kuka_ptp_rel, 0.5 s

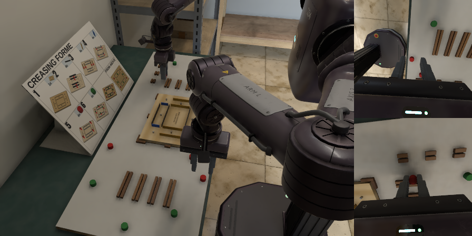R joints 96 30 -124 72 -61 15 -46, 573 -236 46, 0 0 -100, 0 -100 0, 17. L joints 118 73 -125 134 -79 0 59, 334 277 137, 0 0 -100, 100 0 0, 32. Torso joints 778. Base. Camera 295 738 733, 16 -72 -68, -98 -22 0

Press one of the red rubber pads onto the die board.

R: PTP_REL {A1 2.88, A2 -2.09, A3 4.15, A4 6.60, A5 -4.47, A6 -1.51, A7 7.28}
R: GRIP(0.3)
L: PTP_REL {A1 -0.09, A2 -0.12, A3 -0.03, A4 -0.12, A5 0.09, A6 -0.03, A7 -0.02}
